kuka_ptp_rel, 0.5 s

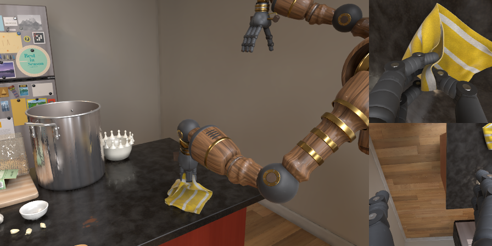R joints 111 -21 6 8 -116 -67, 666 15 1461, 0 0 -100, 0 100 0, 126, tips 0 -75 145, 23 74 147, 0 74 147, -23 74 147. L joints 16 39 87 51 -85 -33, 585 447 999, 31 -21 -93, -79 49 -37, 0, tips 0 -1 140, 23 2 142, 0 -16 149, -23 2 142. Torso joints 908. Camera -248 1031 1514, 79 -54 -28, -56 -83 0

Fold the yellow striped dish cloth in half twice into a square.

R: PTP_REL {A1 -0.09, A2 0.00, A3 0.16, A4 -0.03, A5 -0.08, A6 0.02}
L: PTP_REL {A1 -3.87, A2 2.21, A3 2.43, A4 0.32, A5 1.87, A6 7.73}
L: SET_ring({ring_x 0.0, ring_y 1.1, ring_z 0.3})
